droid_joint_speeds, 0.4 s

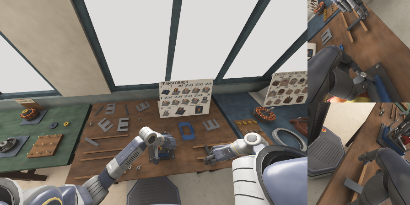R joints -62 -54 72 88 87 -89 -115, 207 -387 853, -2 0 -100, -2 100 0, 96, tips 15 -12 123, 24 105 124, 7 106 126, -10 40 66, -21 39 59. L joints 5 11 -55 93 34 -69 -41, 292 -121 869, 0 -3 -100, 0 100 -3, 6, tips 16 -32 124, 16 -61 126, 7 -45 62, -10 -43 56, -22 -42 51. Torso joints 680. Base. Camera 109 -10 1541, 65 -7 -76, -10 -99 0

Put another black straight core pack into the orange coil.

[0.00, 0.00, 0.00, 0.00, 0.00, 0.00, 0.00, 0.00, 0.000, 0.000, 0.000, 0.000, 0.000, 0.000, 0.000, 0.000, 0.000, 0.000, 0.000, 0.000, 0.000, 0.000, 0.000, 0.02, -0.04, 0.00, -0.04, -0.01, 0.04, -0.06, 1.00, 0.000, 0.000, 0.000, 0.000, 0.000, 0.000, 0.000, 0.000, 0.000, 0.000, 0.000, 0.000, 0.000, 0.000, 0.000, 0.000, 0.000, 0.000, 0.000]
